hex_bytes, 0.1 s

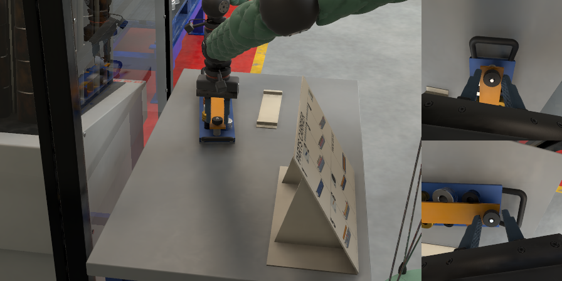R 21 867 2124, 0 100 0, -27 0 96, 38. L 25 867 1743, 0 100 -1, -99 0 14, 38. Base. Camera 939, 0 47 88, 100 -1 0

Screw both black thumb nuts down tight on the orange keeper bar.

8027F97FE800800800D9B8058077FC800800800DB2800800800
